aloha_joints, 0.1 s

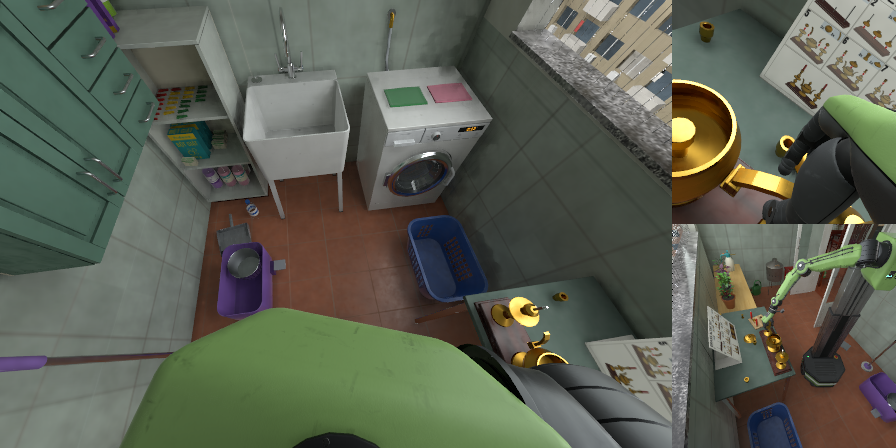R joints -52 57 53 8 112, 59 -672 198, 5 15 -99, 48 -87 -10, 15, tips 15 26 124, 15 68 125, 6 44 75, -10 40 66. Torso joints 926. Base. Camera 113 11 963, 47 9 -88, 18 -98 0
[-0.902, 0.987, 0.918, 0.143, 1.957, 0.16, 0.015, 0.026, 0.124, 0.015, 0.068, 0.125, 0.006, 0.044, 0.075, -0.010, 0.040, 0.066, 0.926, 0.000, 0.000, 0.000]

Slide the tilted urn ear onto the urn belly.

[-0.878, 0.969, 0.900, 0.144, 1.937, 0.15, 0.015, 0.026, 0.124, 0.015, 0.068, 0.125, 0.006, 0.044, 0.075, -0.010, 0.040, 0.066, 0.926, 0.000, 0.000, 0.000]
